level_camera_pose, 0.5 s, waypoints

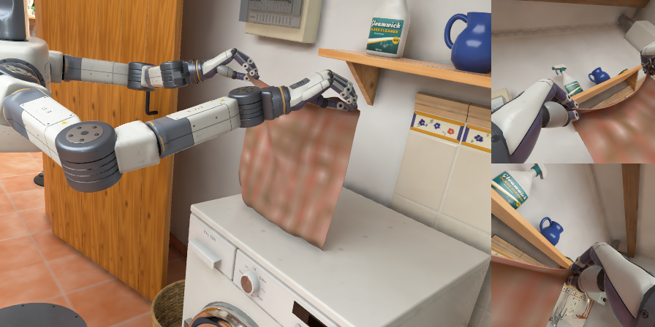R 238 149 883, 92 38 11, 38 -93 4, 0, tips 13 40 126, 21 53 126, 4 50 125, -12 47 122, -28 49 110. L 38 148 1131, 92 38 -6, -38 92 2, 0, tips 15 -42 126, 21 -51 126, 4 -48 126, -12 -45 121, -28 -49 109. Base. Camera 1361, 4 33 94, 99 -11 0
R560537471592538511538407504000t500500500i500500500m500500500r500500500l500500500 L510537533592538494462592502000t500500500i500500500m500500500r500500500l500500500 B500500500

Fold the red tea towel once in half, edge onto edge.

R577528484591539511539408505000t505536483i498479491m501491495r500501500 L526528547592539494461592502000t504465483i497521490m501510495r500502499
